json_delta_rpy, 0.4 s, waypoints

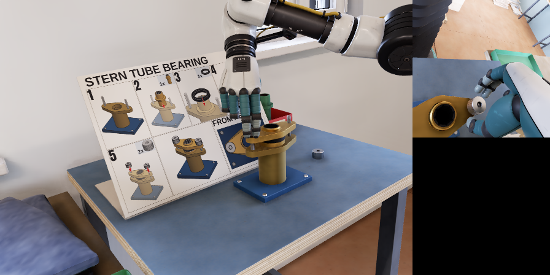R 413 -337 146, 0 1 -100, -9 100 1, 40, tips 15 19 124, 24 74 126, 7 74 126, -10 41 66, -21 39 59. Base. Camera 340 350 383, 22 -91 -34, -98 -20 -9

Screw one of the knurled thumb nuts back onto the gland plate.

{"arm": {"position": {"x": -0.8, "y": -0.9, "z": -0.7}, "rotation": {"roll": -0.1, "pitch": 0.1, "yaw": -0.2}, "grip": 0.29, "thumb": {"thumb_x": 0.0, "thumb_y": 5.0, "thumb_z": 0.0}, "index": {"index_x": 0.0, "index_y": -6.0, "index_z": 0.0}, "middle": {"middle_x": 0.0, "middle_y": -6.0, "middle_z": 0.0}, "ring": {"ring_x": 0.0, "ring_y": 0.0, "ring_z": 0.1}, "little": {"little_x": 0.2, "little_y": -0.1, "little_z": 0.0}}, "base": {"forward": -0.1, "left": 0.0, "turn_left": 0.0}}
